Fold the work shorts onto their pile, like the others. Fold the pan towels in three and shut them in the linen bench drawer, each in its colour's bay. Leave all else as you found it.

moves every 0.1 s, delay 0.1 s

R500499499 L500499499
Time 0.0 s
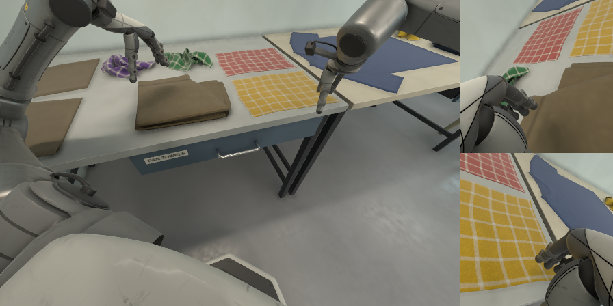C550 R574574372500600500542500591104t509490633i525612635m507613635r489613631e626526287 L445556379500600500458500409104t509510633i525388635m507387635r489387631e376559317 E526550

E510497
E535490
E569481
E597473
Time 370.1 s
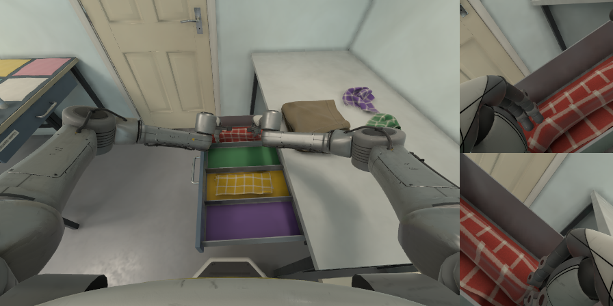C551 R536662413499600509483491598000t517543634i525556636m506554637r488551631e599585323 L489657404508599508503508400048t513481634i526416635m506417635r489417631e416575327 E500552

Rt502522491 L498502505500500501500t500497500i499505500m500505500r500505500
Rt502522491 L499502504t501496500i500505500m500505500r500505500
Rt502522491 L499502504500500500500t501496500i500505500m500505500r500505500
Rt502522491 L498502503t501496500i500506500m500505500r500505500
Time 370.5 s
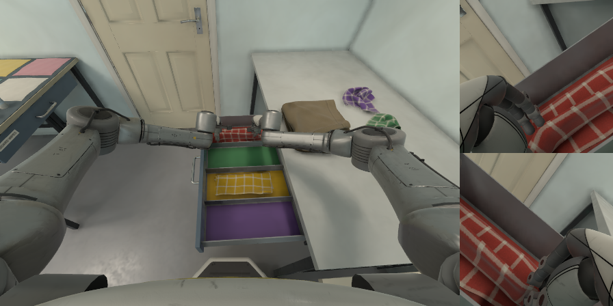C551 R536662413499600509483491598000t517543634i525556636m506554637r488551631e599585323 L489658406507599508502508400038t514477634i526422636m506424635r489423631e418575327 E500552

Rt502522491 L498501502500500500500t501496500i499506500m500505500r500505500
Rt502522491 Lt501496500i499506500m500505500r500505500
Rt502522491 Lt501496500i499506500m500505500r500505500
Rt502522491 Lt501496500i500507499m500505500r500505500
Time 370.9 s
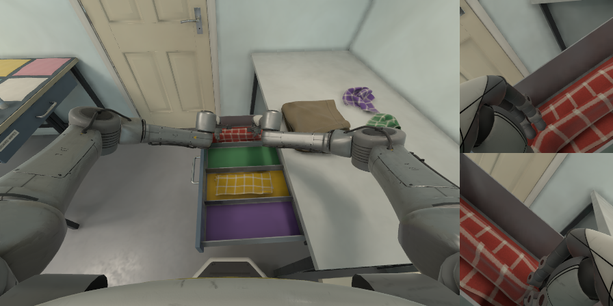C551 R536662413500600509483491598000t517543634i525556636m506554637r488551631e599585323 L489659407508599508502507400027t515472634i525428636m506430635r489429631e419576327 E500552

Rt502522491 Lt501496500i500507499m500505500r500505500
Rt502522491 Lt501496500i500507499m500505500r500505500
Rt502522491 Lt501496500i499505500m500505500r500505500
Rt502522491 Lt501496500i499505500m500505500r500505500
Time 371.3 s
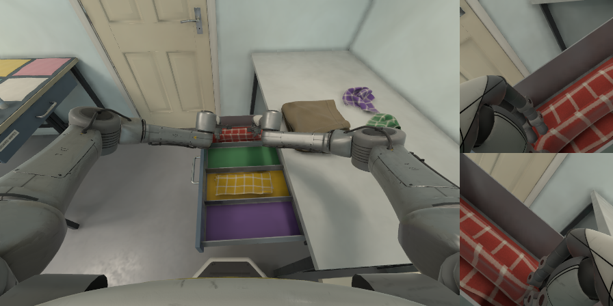C551 R536662413500600509483491598000t517543634i525556636m506554637r488551631e599585323 L489659407508599508502508400016t516468634i526435635m506436635r489436631e419576327 E500552

Rt502522491 Lt501496500i499506500m500505500r500505500
Rt502522491 Lt501496500i500507499m500505500r500505500
Rt502522491 Lt501496500i500507499m500505500r500506500
Rt502522491 Lt501496500i499507499m500505500r500506500
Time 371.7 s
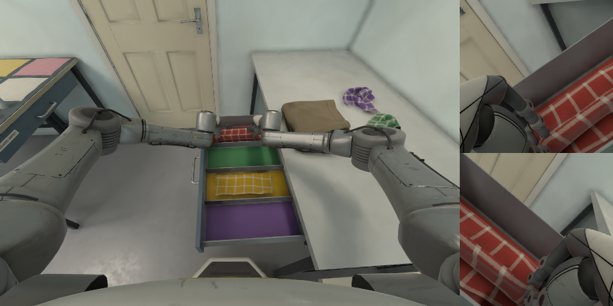C551 R536662413500600509483491598000t517543634i525556636m506554637r488551631e599585323 L489659407508599508502508400005t516463634i526440636m506443635r489442632e419576327 E500552

Rt502522491 Lt501496500i499506499m500505500r500506500
Rt502522491 Lt501496500i499507499m500504500
Rt502522491 Lt501496501
Rt502522491 Lt501495500
